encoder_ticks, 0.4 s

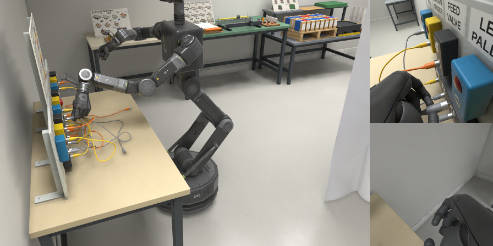R joints 45 71 -43 136 33 -95 128, 438 -328 235, 51 24 -83, 42 -91 0, 12, tips 17 28 106, 17 66 108, 7 44 74, -10 40 66, -21 39 60. L joints 57 9 -20 58 -20 -94 105, 677 328 161, 45 3 -89, 6 -100 0, 2, tips 18 -33 107, 18 -56 109, 7 -45 63, -10 -43 56, -22 -42 51. Torso joints 328. Base. Camera 675 1785 880, -32 -82 -48, -93 37 -2
2561,2851,1557,3594,2427,966,3502,12,17,28,106,17,66,108,7,44,74,-10,40,66,-21,39,60,2698,2155,1825,2706,1820,981,3247,2,18,-33,107,18,-56,109,7,-45,63,-10,-43,56,-22,-42,51,328,0,0,2048

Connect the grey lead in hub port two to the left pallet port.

2561,2851,1557,3594,2427,966,3502,12,17,28,106,17,66,108,7,44,73,-10,41,65,-21,39,59,2721,2150,1824,2671,1825,986,3231,0,19,-39,103,20,-46,103,7,-44,63,-11,-43,56,-21,-42,51,328,0,0,2048
